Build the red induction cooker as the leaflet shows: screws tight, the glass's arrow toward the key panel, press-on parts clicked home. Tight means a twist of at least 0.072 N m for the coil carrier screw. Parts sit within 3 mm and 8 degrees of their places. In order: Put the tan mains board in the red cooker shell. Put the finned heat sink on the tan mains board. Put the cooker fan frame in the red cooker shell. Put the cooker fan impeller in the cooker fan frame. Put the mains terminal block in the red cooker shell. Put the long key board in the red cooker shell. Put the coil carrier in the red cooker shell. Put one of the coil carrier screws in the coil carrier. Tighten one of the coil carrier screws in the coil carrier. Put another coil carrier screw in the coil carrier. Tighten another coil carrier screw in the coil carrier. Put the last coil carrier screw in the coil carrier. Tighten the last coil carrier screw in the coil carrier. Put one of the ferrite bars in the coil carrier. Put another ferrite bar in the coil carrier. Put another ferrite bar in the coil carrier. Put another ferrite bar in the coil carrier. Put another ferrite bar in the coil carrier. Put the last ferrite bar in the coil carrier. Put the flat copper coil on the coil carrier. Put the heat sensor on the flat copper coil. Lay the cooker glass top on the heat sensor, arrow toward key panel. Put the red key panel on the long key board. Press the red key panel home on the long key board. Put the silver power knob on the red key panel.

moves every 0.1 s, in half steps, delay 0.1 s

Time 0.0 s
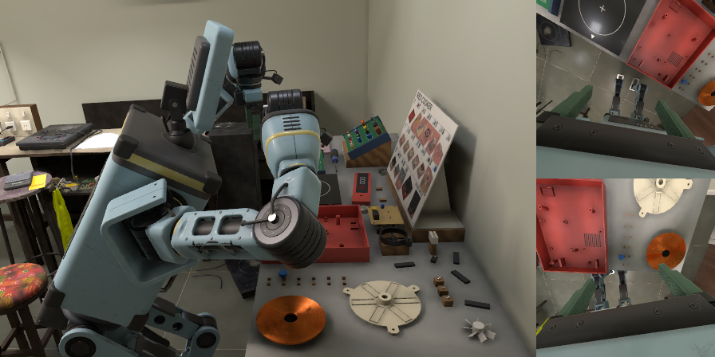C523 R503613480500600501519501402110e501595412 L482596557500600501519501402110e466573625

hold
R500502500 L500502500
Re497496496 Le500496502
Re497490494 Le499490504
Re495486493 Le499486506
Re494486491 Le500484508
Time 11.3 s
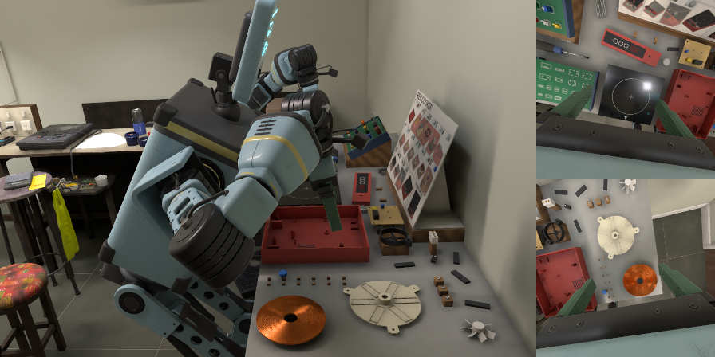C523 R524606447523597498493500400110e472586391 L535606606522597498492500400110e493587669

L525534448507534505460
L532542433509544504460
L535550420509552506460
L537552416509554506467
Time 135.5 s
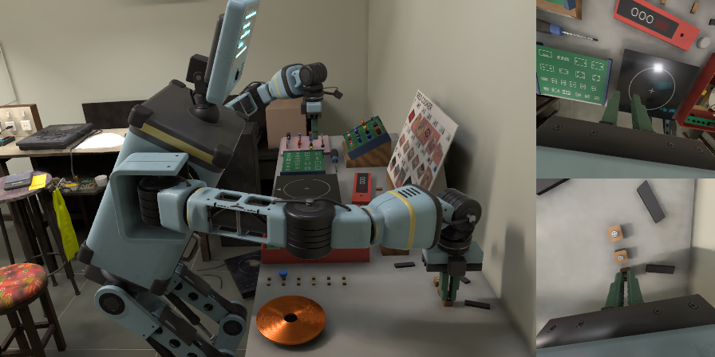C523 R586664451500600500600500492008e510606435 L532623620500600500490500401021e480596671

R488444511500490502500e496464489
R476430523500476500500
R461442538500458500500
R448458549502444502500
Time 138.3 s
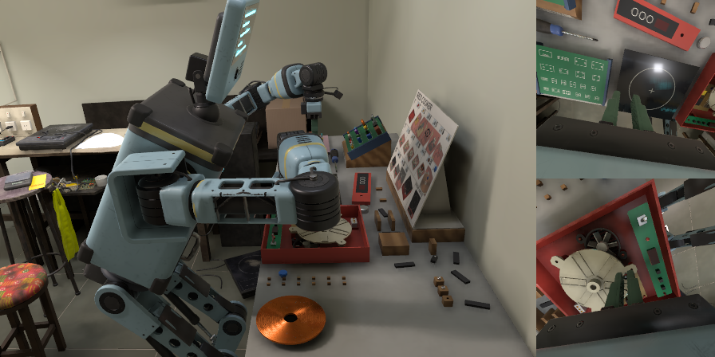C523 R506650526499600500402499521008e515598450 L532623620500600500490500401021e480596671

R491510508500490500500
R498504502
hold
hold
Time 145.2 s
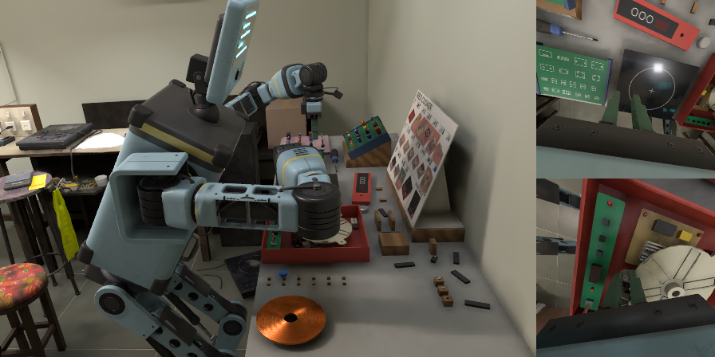C523 R505659527501600501579499561014e515605450 L532623620500600500490500401021e480596671

R500500500498388500500e501492504
R500500500500388500500
R500500500500390500500
R500500500500388500500
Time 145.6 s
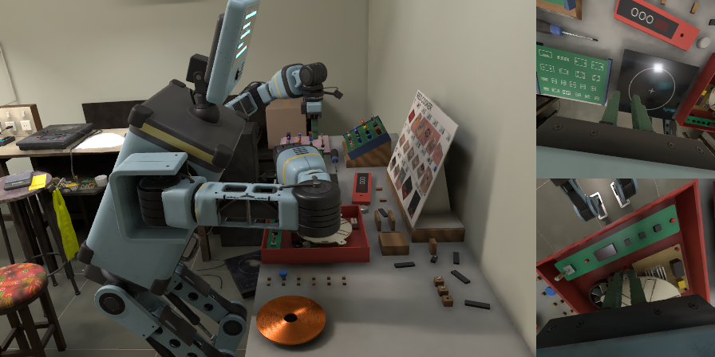C523 R505659527501600501509499600014e515604451 L532623620500600500490500401021e480596671

R500500500500388500500e500494500
R500500500500388500500
R500500500500388498500
R500500500500388500500
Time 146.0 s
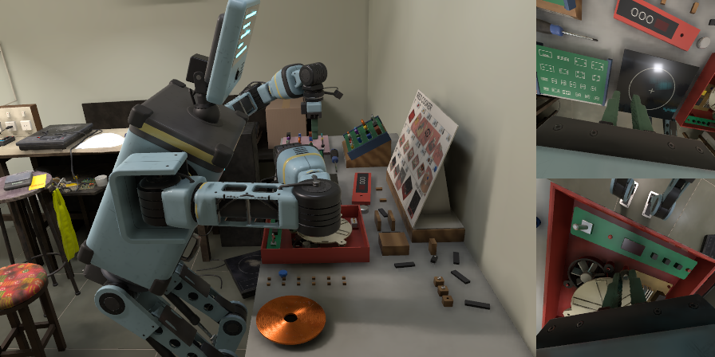C523 R505659527501600500432500574014e515604451 L532623620500600500490500401021e480596671

R500500500500388500500
R500500500500396500500e500492500
R500500500500436500500
R500498500500476500500
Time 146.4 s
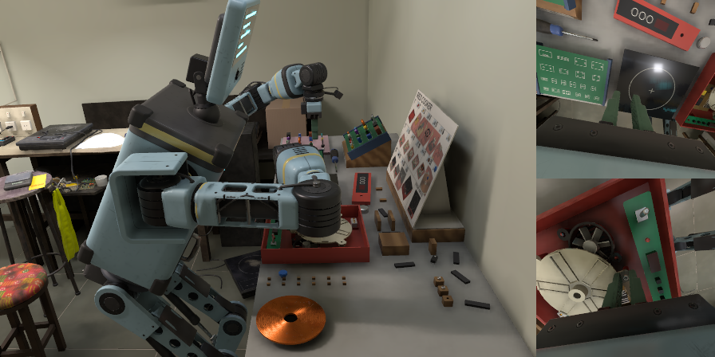C523 R505659527501600501400501506014e516603451 L532623620500600500490500401021e480596670

hold
R500500500500500500486
hold
hold
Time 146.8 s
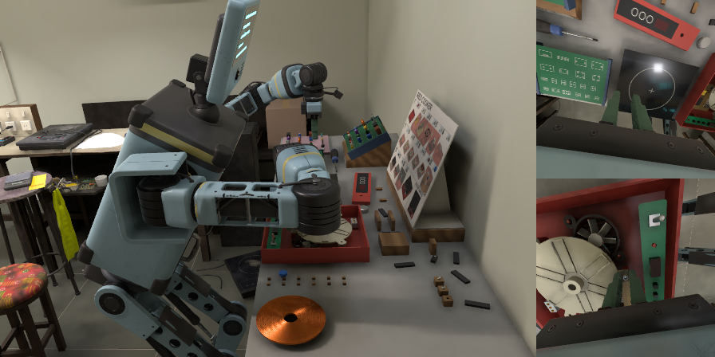C523 R505658527501600501400501501008e515603451 L532623620500600500490500401021e480596670

hold
R500500500500508500500
R500500500500546500500
R500500500500588500500
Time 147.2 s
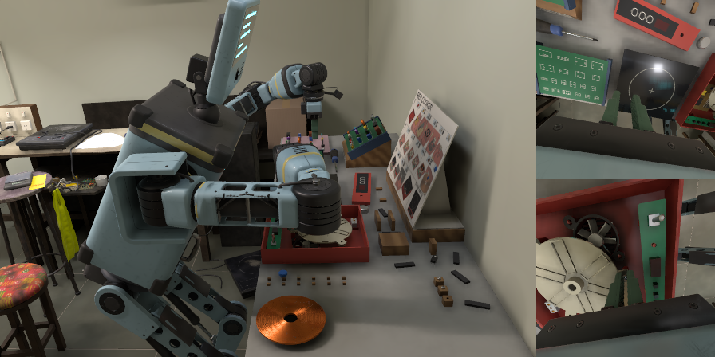C523 R505658527501600501400501507008e516603451 L532623620500600500490500401021e480596670

R500500500500608500500
R500500500502610500500e500500498
R500500500502612500500
R502500500500612500500
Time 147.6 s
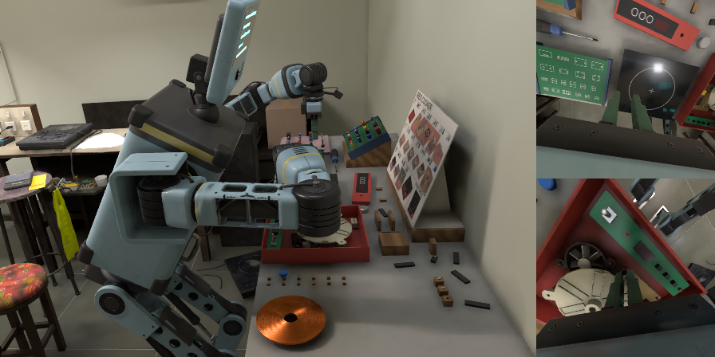C523 R505658527501600501434500576008e515604450 L532623620500600500490500401021e480596670

R502500500500612502500
R502500500500612500500e500500500
R502502500500612500500
R502502500500612500500
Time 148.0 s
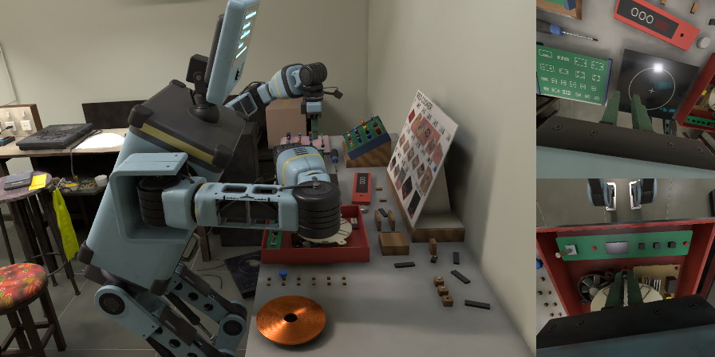C523 R505658527501600501512499599008e515604451 L532623620500600500490500401021e480596670

R502502500500612500500e500500500
R502502500500612500500
R502502500500612500500
R502502500500612500500
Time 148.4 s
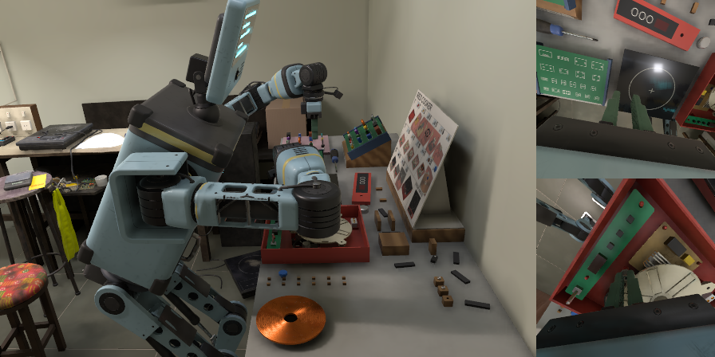C523 R505658528501600501581499558008e515605451 L532623620500600500490500401021e480596671

R502502500500612500500e500500502
R500502500500612500500
R500502500502612500500
R500502500502612500500
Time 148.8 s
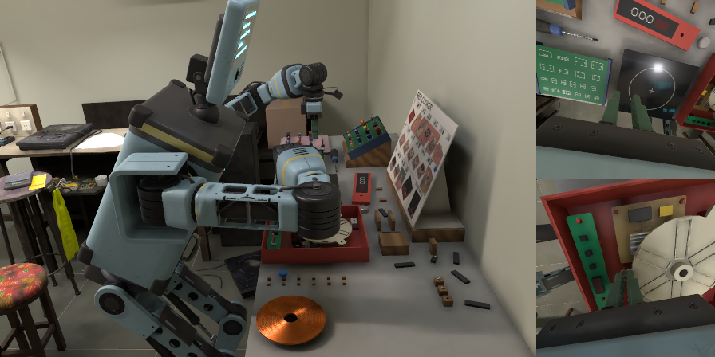C523 R505658528501600500598499479008e515606451 L532623620500600500490500401021e480596670

R500502500500612500500e500504500
R500502500500612502500
R500502500500612502500
R500502500502612500500e500502498
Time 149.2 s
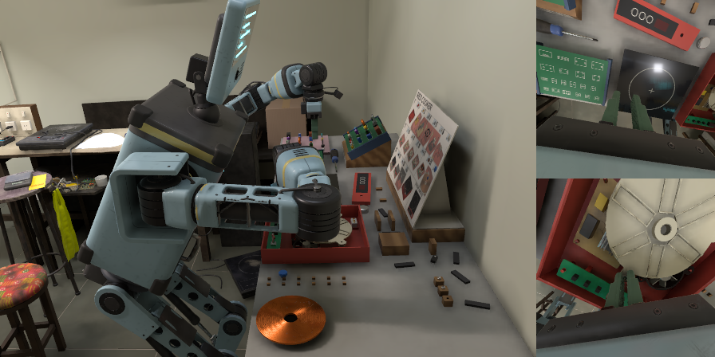C523 R505658527501600500551500414008e515607451 L532623620500600500490500401021e480596670

R500502500502612500500
R500502500500614500500
R500502500500612502500
R500502500502612502500e499504496
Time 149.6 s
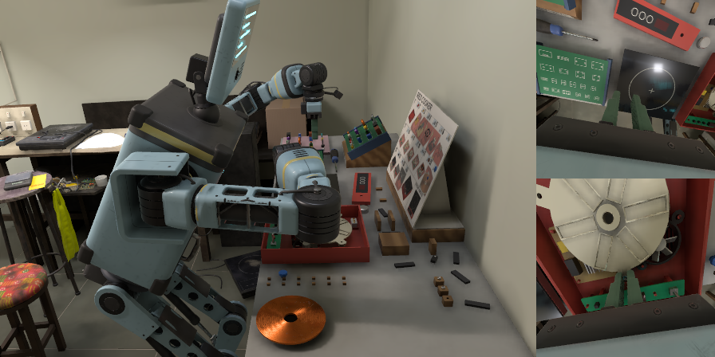C523 R505659527501600500470501404008e515608451 L532623620500600500490500401021e480596671

R500502500502612500500
R500502500500604500500
R500502500500566500500
hold
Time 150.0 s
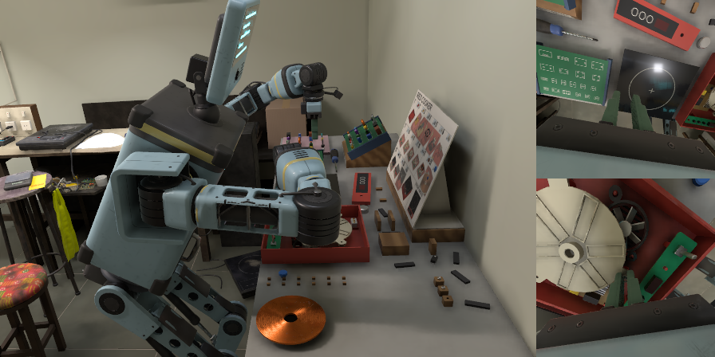C523 R505659527501600501412501452008e515609451 L532623620500600500490500401021e480596671

hold
R500502502500500500500
hold
R500502502500500500514
R500502500500498500506
